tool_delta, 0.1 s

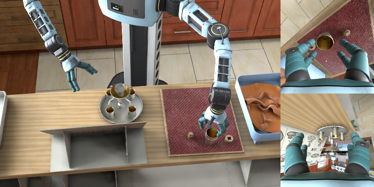R -261 1414 1215, 58 71 -40, 56 0 83, 112, tips 19 -66 131, 19 66 131, -19 66 131, -19 -66 131. L 313 1403 937, -1 100 0, -87 -1 50, 59, tips 19 37 131, 19 -37 131, -19 -37 131, -19 37 131. Base. Camera 1525, 0 78 63, 100 0 0

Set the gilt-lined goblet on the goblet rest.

R500500500t500500500i500500500m500500500r500500500 L500493505501500499501i500500500m500500500r500501500 B500500500
